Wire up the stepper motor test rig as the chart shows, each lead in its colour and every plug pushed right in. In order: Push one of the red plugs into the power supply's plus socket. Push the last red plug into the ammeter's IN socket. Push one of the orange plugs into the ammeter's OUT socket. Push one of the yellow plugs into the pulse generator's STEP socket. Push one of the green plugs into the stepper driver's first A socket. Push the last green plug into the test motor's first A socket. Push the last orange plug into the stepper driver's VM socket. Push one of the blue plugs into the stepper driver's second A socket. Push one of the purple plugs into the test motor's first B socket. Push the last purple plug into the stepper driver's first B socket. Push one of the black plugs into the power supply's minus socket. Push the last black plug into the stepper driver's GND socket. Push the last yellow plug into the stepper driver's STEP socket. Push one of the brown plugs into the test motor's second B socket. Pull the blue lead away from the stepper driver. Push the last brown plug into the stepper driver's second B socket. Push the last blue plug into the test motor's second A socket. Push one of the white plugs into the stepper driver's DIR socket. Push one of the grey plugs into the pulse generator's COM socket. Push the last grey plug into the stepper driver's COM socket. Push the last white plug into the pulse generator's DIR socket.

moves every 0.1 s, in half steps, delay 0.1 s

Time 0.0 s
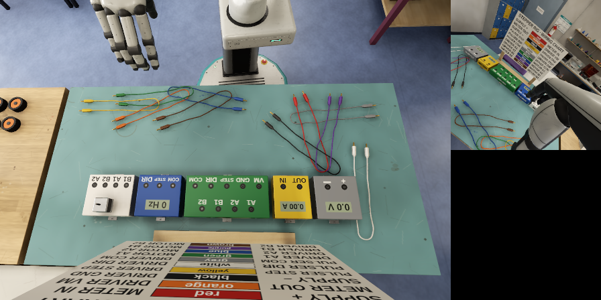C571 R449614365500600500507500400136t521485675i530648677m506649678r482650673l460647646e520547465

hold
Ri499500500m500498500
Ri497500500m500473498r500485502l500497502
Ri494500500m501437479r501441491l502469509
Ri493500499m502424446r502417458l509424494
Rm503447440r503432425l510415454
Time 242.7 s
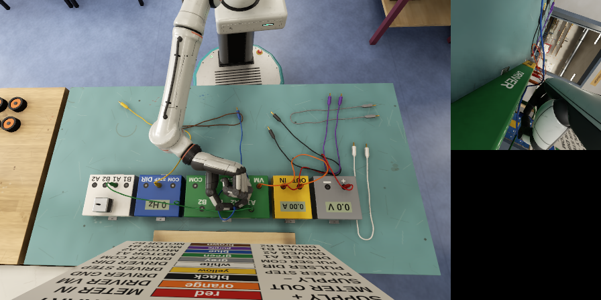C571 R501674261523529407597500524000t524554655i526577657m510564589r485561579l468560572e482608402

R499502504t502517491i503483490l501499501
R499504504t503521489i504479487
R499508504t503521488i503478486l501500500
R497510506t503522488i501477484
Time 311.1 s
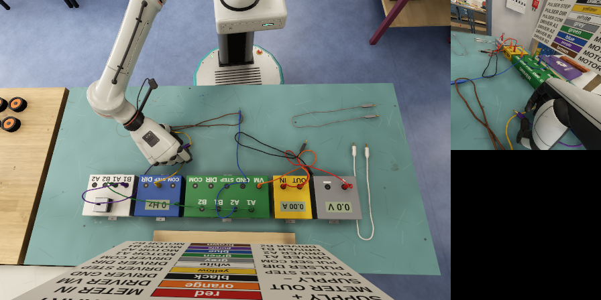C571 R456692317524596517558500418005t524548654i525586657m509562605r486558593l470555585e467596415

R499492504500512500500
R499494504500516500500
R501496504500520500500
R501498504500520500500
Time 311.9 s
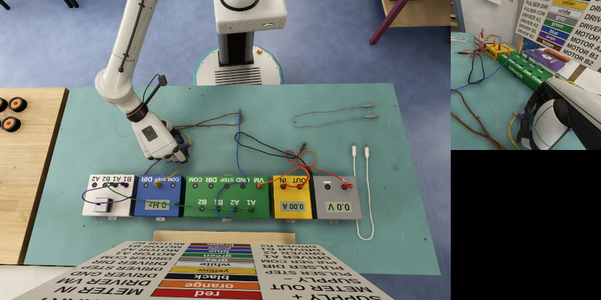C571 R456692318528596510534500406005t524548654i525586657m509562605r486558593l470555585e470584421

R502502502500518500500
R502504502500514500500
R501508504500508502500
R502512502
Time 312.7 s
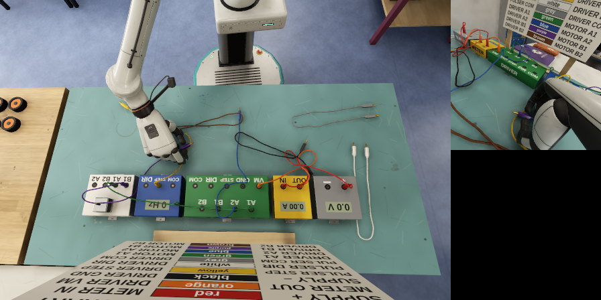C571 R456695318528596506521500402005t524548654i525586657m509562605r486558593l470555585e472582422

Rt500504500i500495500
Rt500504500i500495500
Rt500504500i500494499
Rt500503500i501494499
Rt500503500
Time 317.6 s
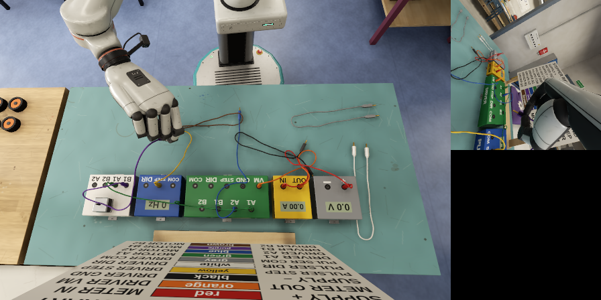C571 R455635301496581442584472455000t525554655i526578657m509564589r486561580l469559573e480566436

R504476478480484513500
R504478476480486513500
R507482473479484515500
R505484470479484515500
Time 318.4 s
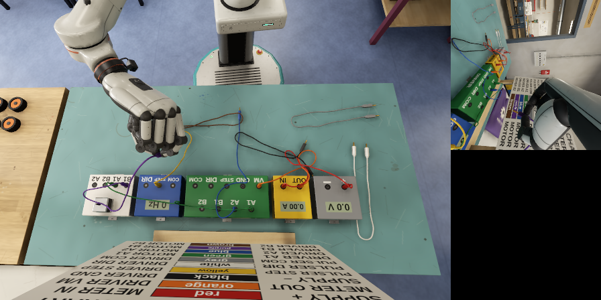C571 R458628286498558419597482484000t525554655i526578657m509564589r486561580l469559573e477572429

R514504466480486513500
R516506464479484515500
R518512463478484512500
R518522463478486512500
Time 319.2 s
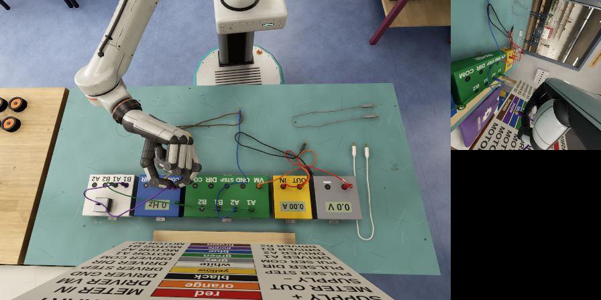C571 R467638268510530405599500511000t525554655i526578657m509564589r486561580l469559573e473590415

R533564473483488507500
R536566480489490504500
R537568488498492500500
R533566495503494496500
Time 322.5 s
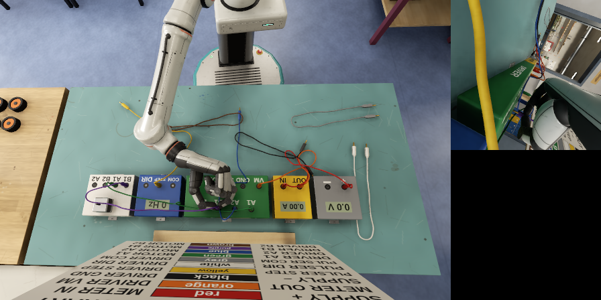C571 R488673262519527406598502521000t525554655i526578657m509564589r486561580l469559573e478609403

R502506502
R502506502
R499504504
R499502504
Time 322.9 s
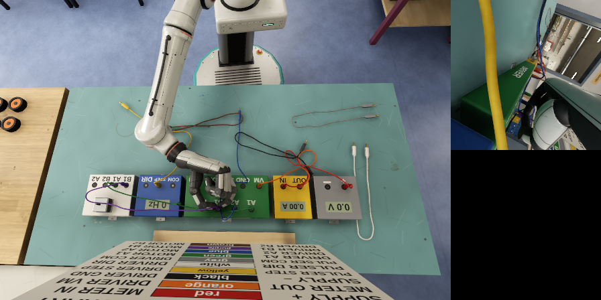C571 R488674262519527406598502521000t524554655i526578657m509564589r486561580l469559573e477609403

R501504504
hold
hold
hold
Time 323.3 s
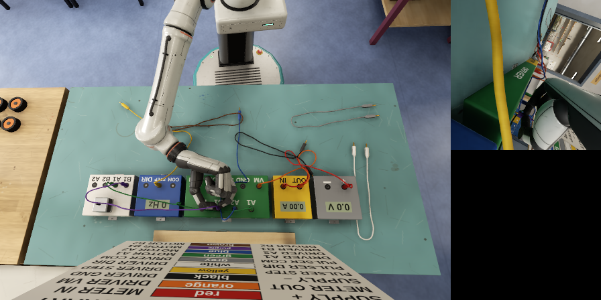C571 R488674262519527406598502521000t524554655i526578657m509564589r486561580l469559573e477609403

hold
R500500502t503517491i503484490
Rt504520489i504480488
R498504502t504521488i503479486
R497508504i501478485
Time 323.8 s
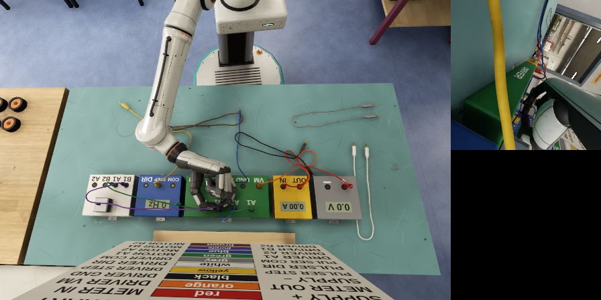C571 R488675262519527406598502521000t524554655i528578658m509564589r486561580l469559573e477610403

R501508504i504479486
R502510502
R502512502
R502514502
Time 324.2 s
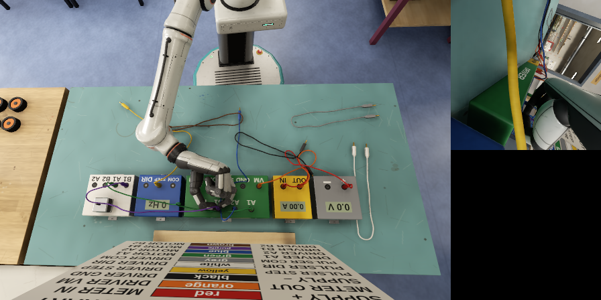C571 R488676262519527406598502521000t523554655i526578657m509564589r486561580l469559573e477611403

R502514502500500500500
R502514502t504522488r499501499
R504512503
hold
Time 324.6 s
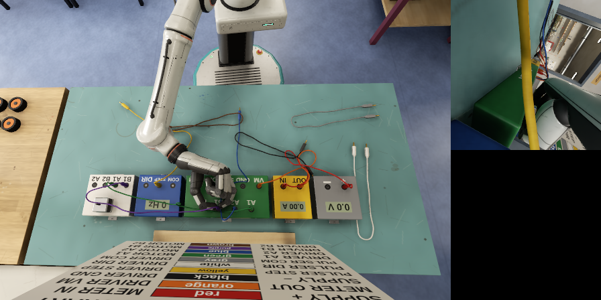C571 R488677262519526405598502520000t523554655i526578657m509564589r485561580l469559573e477612403

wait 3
R502508502t504518490i504482489m500500499l500500499
R502506502t504514493i503486492
R502504500t503510495i502489494
R502502500t503509496i502491495
R502500500t502507497i501492496
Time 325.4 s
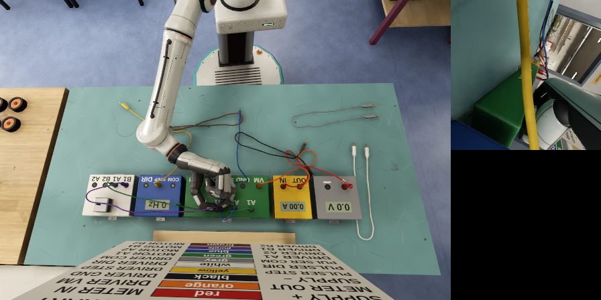C571 R488677262519527406598502521000t523554655i526578657m509564588r485561579l468559572e477612403

R502498502t502506497i501493496
R502496502i501494497
R502494500t502505498
Ri501495498m500500501l501500501
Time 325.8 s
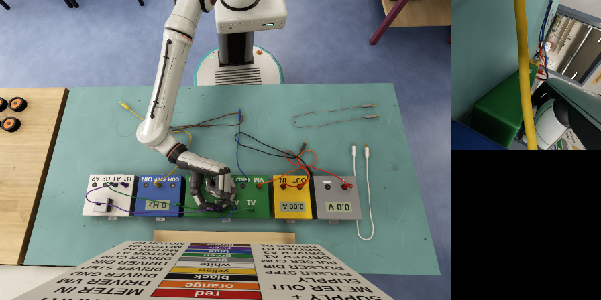C571 R488677262519527406598502521000t523554655i526578657m509564588r485561579l468559572e477611403

Rm500499502r500500501
Rt501505498r500499501l501500502
Rm500499502r500499502
Ri501496498m500500502l501499502
R500496502t501503498i500498498m500500503r500499502l501498503
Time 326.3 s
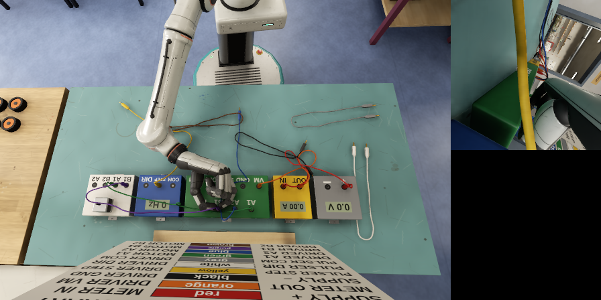C571 R488677262519527406598502521000t524553655i526577657m509563591r485560582l469559574e477611403

R500498502t501499499i500503499m500496506r500497505l501499503
Rt500497499i499505499m500499507r500497510l501498508
Rt500497500i499505500m500500506
Rm500500504r500500506l500500504
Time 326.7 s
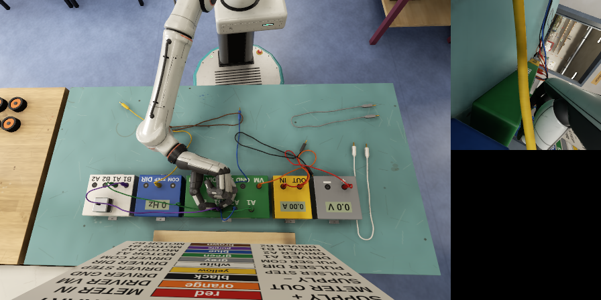C571 R488677262519527406598502521000t524551654i526582656m509561599r486557591l470556582e477611403

Rm500500503r500500503l500500503
R502496502m500500503
R500492502m500500503
R500486502m500500503
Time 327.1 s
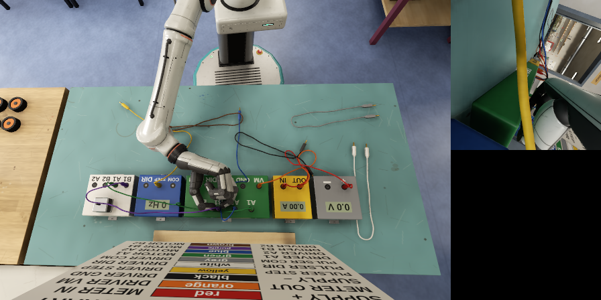C571 R488676261519527406598502521001t524550655i525584657m509561602r486557594l469556585e477611403

R500484502m499501503
R500484502
R502488502
R502492502
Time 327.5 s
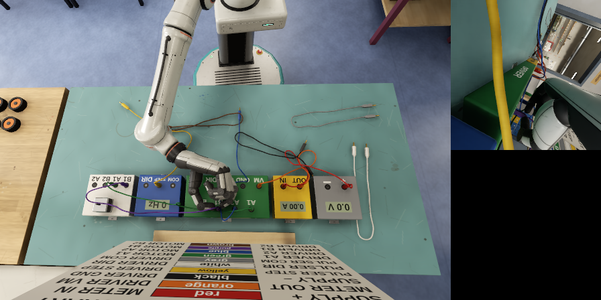C571 R488673262519527406598502521002t524550655i525584657m509561605r486557594l469556585e477609403

hold
hold
R501498508
R501496516
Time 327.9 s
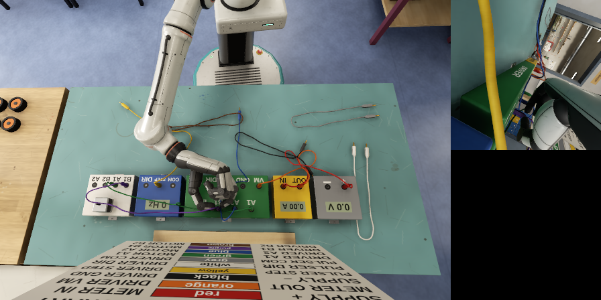C571 R488673262519527406598502521002t524550655i525584657m509561605r486557594l469556585e477609404

R500492524
R497490528
R494488535
R491482541
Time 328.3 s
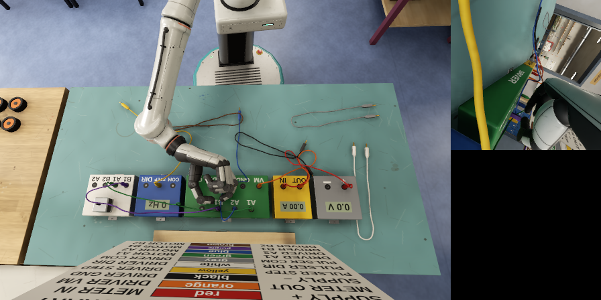C571 R487672268519527405598502520002t524550655i525584657m509561605r486557594l469556585e477601407

R491478541
R494478535
R497480528
R497484520
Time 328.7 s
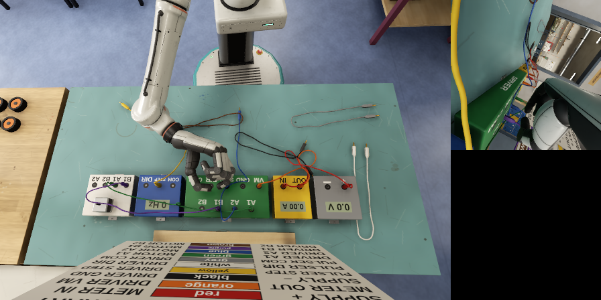C571 R486667276519526405598502520002t524550655i525584657m509561605r486557594l469556585e477593411

R498490512
hold
hold
hold
R505488507t500499500i500501500
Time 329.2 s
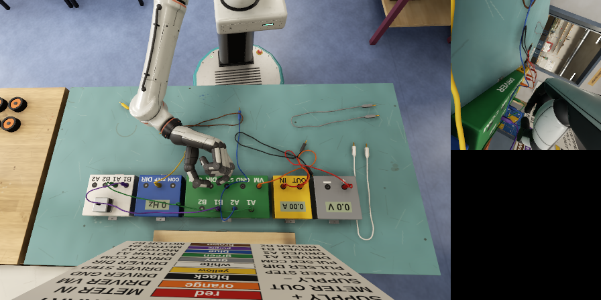C571 R485666277519527406598502521002t524550655i525584657m509561605r486557594l469556585e477592412

R510478512
R520470515
R532468517500498500500t500499500
R548466518
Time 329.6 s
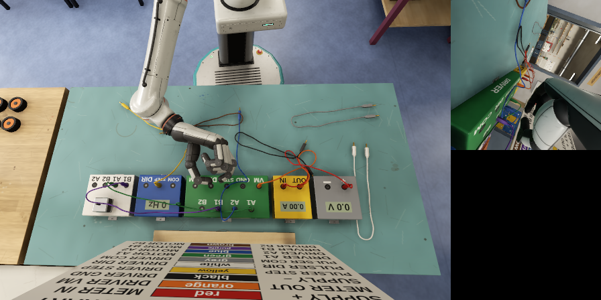C571 R489662279519527406598502521003t524549654i525585657m509562605r486557594l469556585e479586415

R558470516500496500500
R567476513
R569482512498496500500
R569484510498494500500
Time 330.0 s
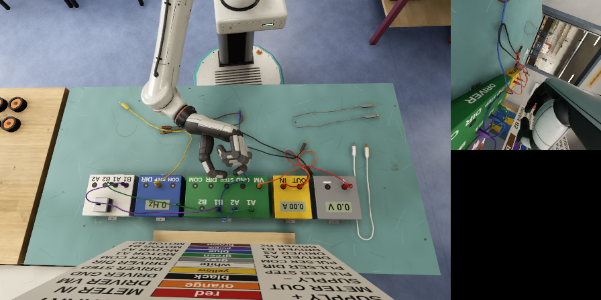C571 R502656282521526406597502523004t524549654i525585657m509562605r486557594l469556585e486579418

R568486507500494498500
R566490503500494500500
R565498501500494500500
R563506498498494500500
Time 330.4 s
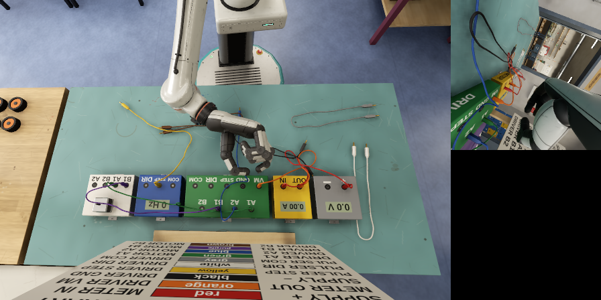C571 R517654283525526407596502526004t524549654i525585657m509562605r486557594l469556585e492577418

R561512498498494500500
R560518494500494498500
R554522491500494498500
R542528491500496500500
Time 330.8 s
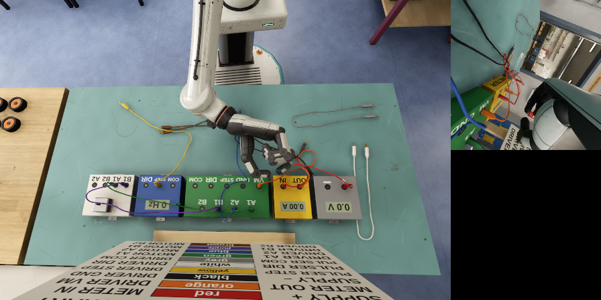C571 R531658281529526408595501530004t524549654i525585657m509562605r486557594l469556585e496580415

R532528491500496500500
R519522493
R511516494
R505506497
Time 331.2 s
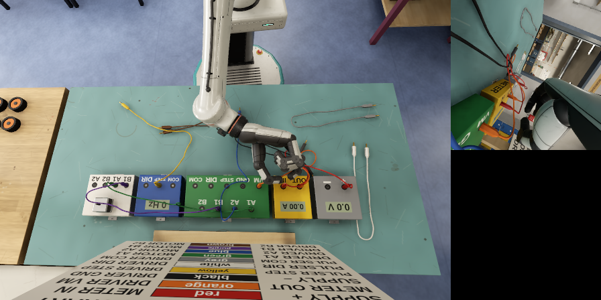C571 R537664279531526409595501532004t524549654i525585657m509562605r486557594l469556585e498584411

hold
hold
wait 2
R498498502
R498500502
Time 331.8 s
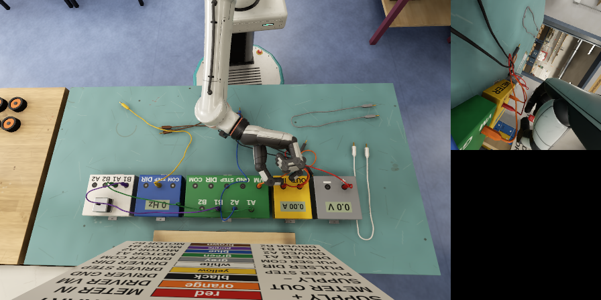C571 R538664279531526408595501532004t524549654i525585657m509562605r486557594l469556585e498584411

R498500502
hold
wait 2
R501500504
R501504504
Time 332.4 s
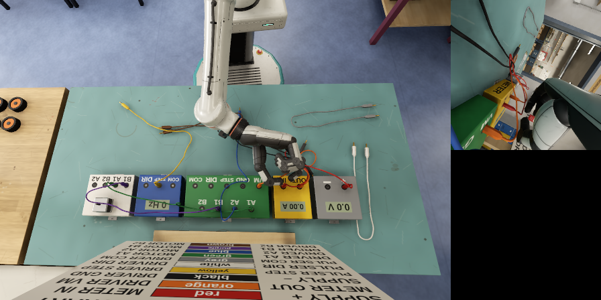C571 R537665279531526409595501532004t524549654i525585657m509562605r486557594l469556585e498584411

R501510504
R501514504
R504516503
R504518503
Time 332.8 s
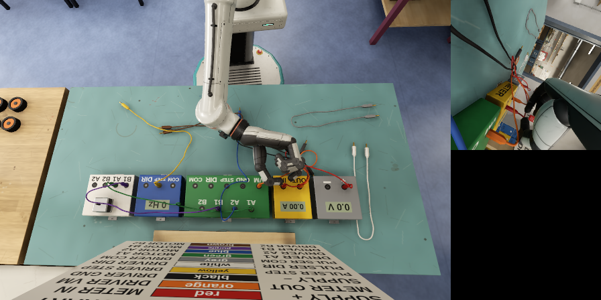C571 R538668279531526409595501532004t524549654i525585657m509562605r486557594l469556585e498585410

R504518503
R504518501
R502516500
R500512500
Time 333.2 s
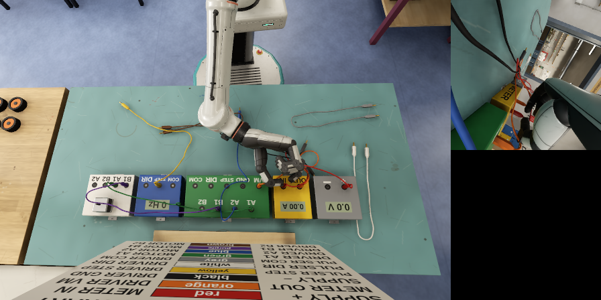C571 R539672279531526409595502532003t524549654i525585657m509562605r486557594l469556585e498588408

R500508498
R500506498t502499501
hold
hold
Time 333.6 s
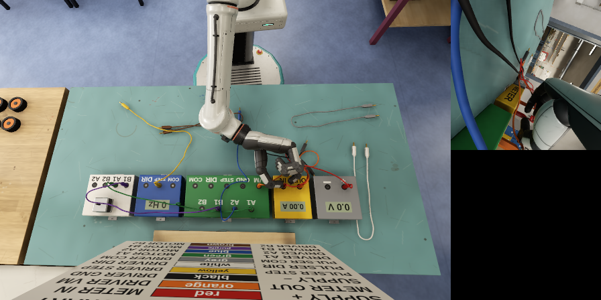C571 R539674278531526409595502532004t524548655i525585657m509562605r486557594l469556585e498589408

hold
R494500501t501505500i501495500
R490500500
Rt500505500i500494500
Rt500504499i499499499
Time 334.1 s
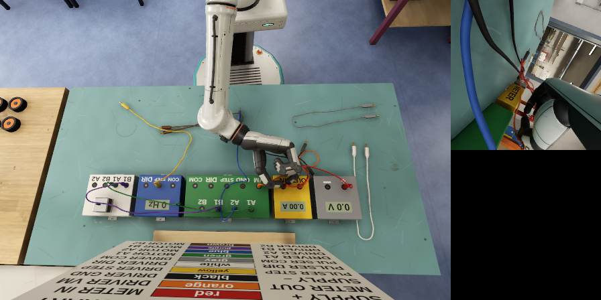C571 R538674278531526409595502532000t524553655i526581658m508562605r486557594l469556585e498589408

hold
Rt501499499i501498499
Rt501501499i501495499m500500499r500500498l501500499
Ri501494498m500500496r500500496l501500496
Rt501502499m500500495r500500496
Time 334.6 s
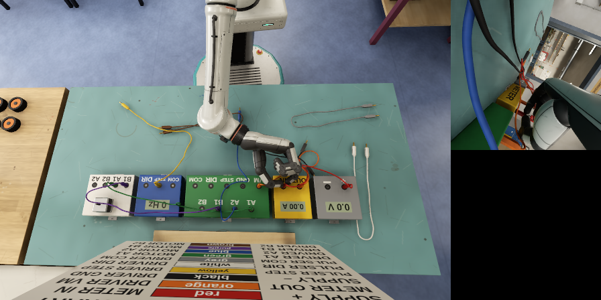C571 R538674278531526409595502532000t524554654i526580657m509562604r486557593l470556584e498589408

Rm500500495r500500496l500500496
Rm500500496r500501496l500501497
Rm500500496l500501497
Rr500502498
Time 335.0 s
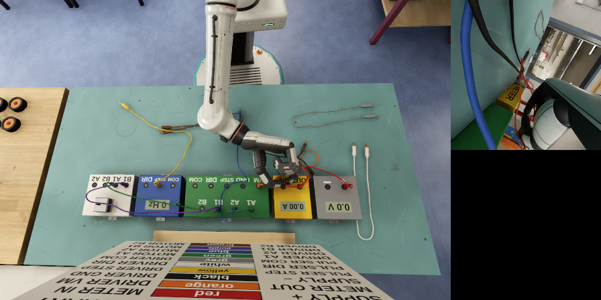C571 R538674278531526408595502532000t524554654i526579657m509562598r486557587l470557579e498589408

Rm500501500r500501500l501500500
Rm500500502r500500501l501500502
R498500502m500500503r500500502
R500502502
hold
R500504502
R500506502
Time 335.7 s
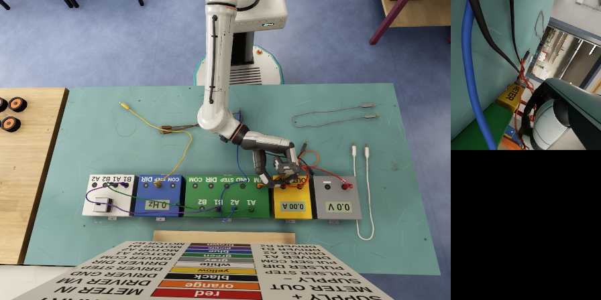C571 R538674278531526408595502532000t524554654i526579657m509562599r486558588l470557580e498589407

R500506502
R500506500
R498506500
Rt502504499i501495498
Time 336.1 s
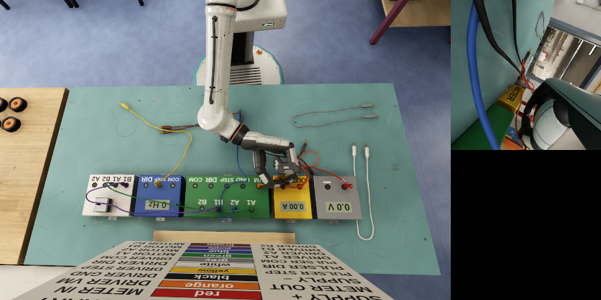C571 R538675278531526408595502532000t523554654i526579656m509562599r486558588l470557580e498590407

hold
Rt502505498i501494497m500500499r500500499
hold
Rt502506497i501492496r500500498l500500499
hold
Rt502508497i501491496m500501498r500500498l500500498
R500498500m500501497r500501498l500500498
R500496500t503509496i502490495m500500496r500501497l500501497
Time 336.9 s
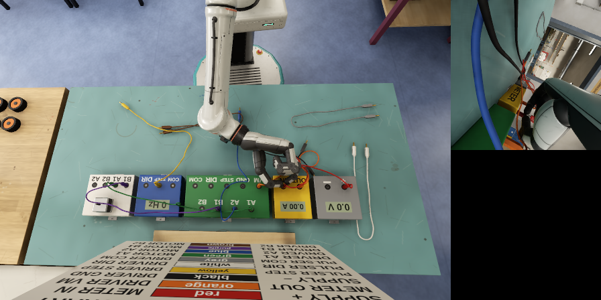C571 R538675278531526409595502532000t523554654i526580657m509563596r486559586l469557578e498590407

R500494498t503508497i502491496m500500496r500501496l501501497
R500490498t502506497i501493497m500500496r499501496l501501497
R500488498t502505498i501494497m500501496r499501497l500501497
R500488500m500501497r499501497
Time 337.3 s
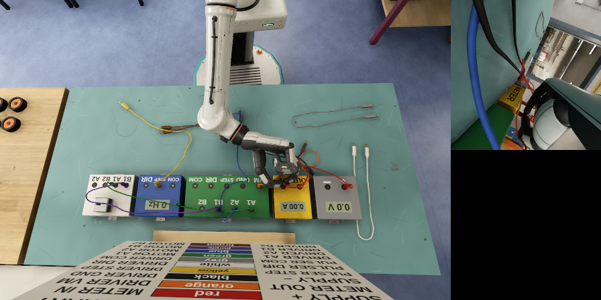C571 R538675278531526409595502532000t524554655i526579657m509563591r486560581l469559574e498589407

R500488500t501504498i501495498r500501498l500501499
hold
Rt500503498i501496498m500500501r500501500
Rr500500501l501499501
Ri500497499m500500502
Rt500502499i500498499m500499504r500499502l501499502
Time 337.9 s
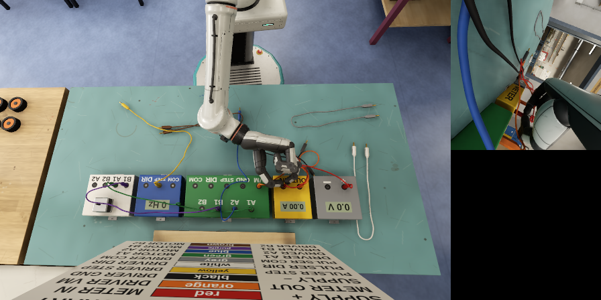C571 R538674278531526409595501532000t525554654i526579656m509564591r486560581l469559573e498589408

Rt499499500i499501500m500497507r500496505l501498508
Rt499497500i499503500m500499511r500498507l501498506
Rm500500509l501497506
Rt500497501i500502500m500501506r500500503l501498504
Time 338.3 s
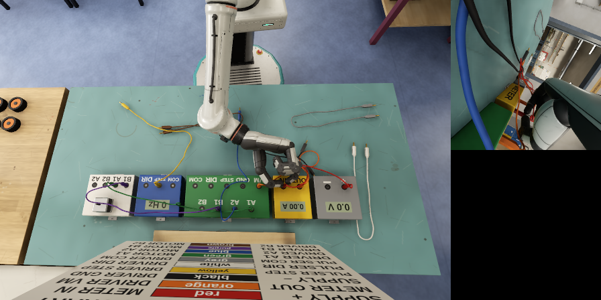C571 R538673278531526408595501532000t524553654i526582657m509561602r486558588l470556580e498589408

Rm500500503r500500503
R500496502t500498501m500500503r500500503l500500502
R500494502r500500503l500501502
Rr500500503
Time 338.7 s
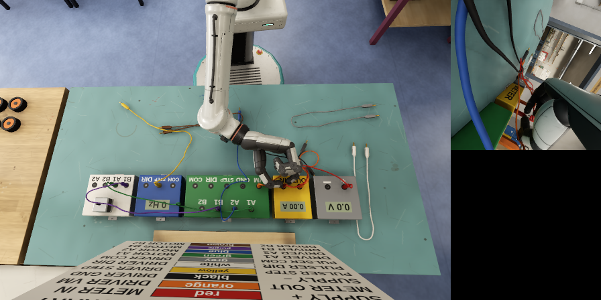C571 R538673278531526408595501532000t524551655i526582657m509561605r486557591l470555584e498589408

hold
R500498502
hold
Rt500502500i500497500
Rt500505500i500495500
Rt500505500
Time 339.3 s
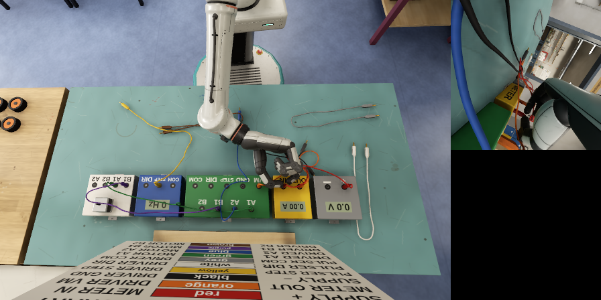C571 R538673278531526408595501532000t525553655i526580657m509561606r486557593l470555585e498589408

Rt500504500i501495500
Rt500499499i500499499
Rt500502498i501496498m499500498r500500499l500500499
Rt500505497i501494497m500499495r500500496l500500496
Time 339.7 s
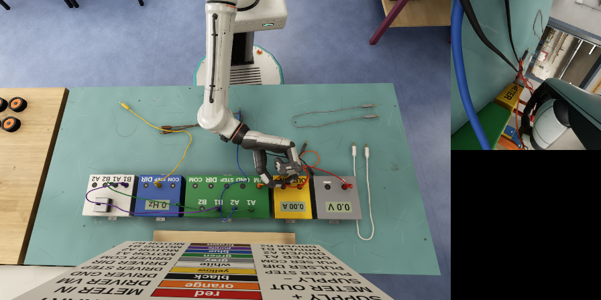C571 R538673278531526408595501532000t524555654i526578657m509561605r486557593l470555585e498589408

Rt501506497l501500496
Ri501494497m500500495r500500496l501501496
Rt501505498i501495497m500500495r500500496l501501496
Rt500503499i500497498m500500495r500501496
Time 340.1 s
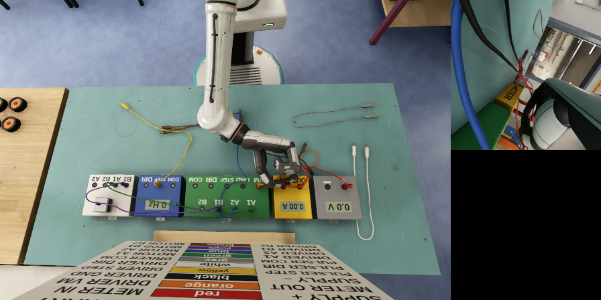C571 R538673278531526408595501532000t524555655i526578657m509561598r486557588l470556579e498589408

Rm500500496r500501496l500501497
Rm500501497
Rm500502499r499501499
hold
Rt501504498i501496498
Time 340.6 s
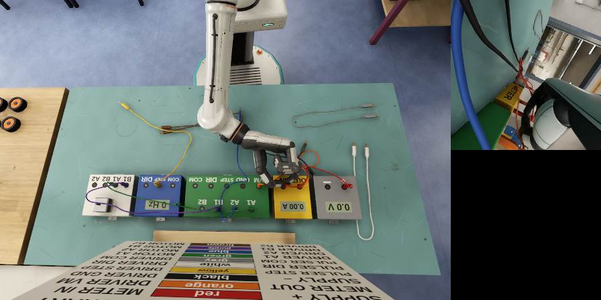C571 R538673278531526408595501532000t524555655i526578657m509563594r486559584l470557576e498589408

Rt501507497i501493497
Rt501509496i502491495m500500498r500501498l500501498
R500500502m500501497r500501497
R500502502m500501496r500501497l500501497
R500506502t501510495i502490494r500501497l500501498
R500508502t502512494i502488493r500502498
R500510502t503514493i503486492m500500499
